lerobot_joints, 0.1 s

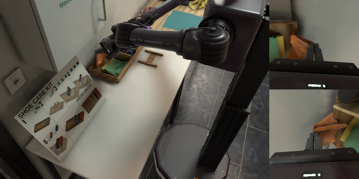R joints 58 41 -92 80 2 -17 0, 688 -123 926, 79 37 -49, -53 0 -85, 2. L joints 82 1 -127 66 -24 -46 58, 685 -21 919, 85 -3 -52, 52 0 85, 3. Torso joints 820. Base. Camera 51 874 1781, 27 -61 -74, -91 -41 0
{"right_j1.pos": 58.1, "right_j2.pos": 41.1, "right_j3.pos": -91.7, "right_j4.pos": 79.6, "right_j5.pos": 2.1, "right_j6.pos": -16.8, "right_j7.pos": 0.0, "right_grip.pos": 2, "left_j1.pos": 82.1, "left_j2.pos": 0.9, "left_j3.pos": -127.4, "left_j4.pos": 65.5, "left_j5.pos": -24.4, "left_j6.pos": -45.9, "left_j7.pos": 58.2, "left_grip.pos": 3, "t1.pos": 819.6, "forward.pos": 0.0, "left.pos": 0.0, "turn_left.pos": 0.0}

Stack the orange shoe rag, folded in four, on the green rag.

{"right_j1.pos": 57.8, "right_j2.pos": 39.7, "right_j3.pos": -91.9, "right_j4.pos": 77.0, "right_j5.pos": 2.7, "right_j6.pos": -15.7, "right_j7.pos": -0.2, "right_grip.pos": 3, "left_j1.pos": 81.2, "left_j2.pos": 0.0, "left_j3.pos": -128.2, "left_j4.pos": 62.9, "left_j5.pos": -22.7, "left_j6.pos": -44.9, "left_j7.pos": 57.2, "left_grip.pos": 3, "t1.pos": 820.9, "forward.pos": 0.0, "left.pos": 0.0, "turn_left.pos": 0.0}
